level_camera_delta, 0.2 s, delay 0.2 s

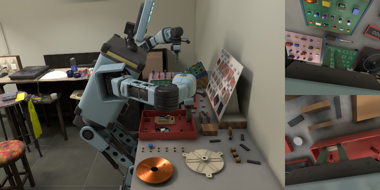R 206 636 1146, 1 100 0, -7 0 -100, 31. L 223 476 1716, -1 100 0, -10 0 -100, 12. Base. Camera 673, -3 39 92, 100 7 0

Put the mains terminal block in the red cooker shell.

R500503500500500500469 L500500500
